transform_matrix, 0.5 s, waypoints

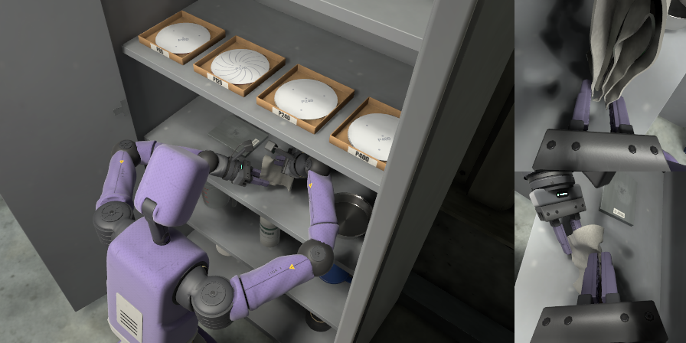R 511 -14 139, 20 79 -58, 79 22 57, 3. L 501 30 39, 58 -69 -43, -77 -64 0, 20. Camera -225 -531 1110, 51 42 -75, 63 -78 0
right matrix: -0.577 0.791 0.203 0.511 0.577 0.220 0.786 -0.014 0.578 0.571 -0.584 0.139; gripper: 0.003
left matrix: 0.277 -0.769 0.576 0.501 -0.335 -0.640 -0.692 0.030 0.900 -0.001 -0.435 0.039; gripper: 0.020

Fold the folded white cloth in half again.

right matrix: -0.577 0.791 0.203 0.510 0.578 0.220 0.786 -0.014 0.578 0.571 -0.584 0.139; gripper: 0.005
left matrix: 0.277 -0.769 0.576 0.497 -0.335 -0.640 -0.692 0.024 0.900 -0.001 -0.435 0.041
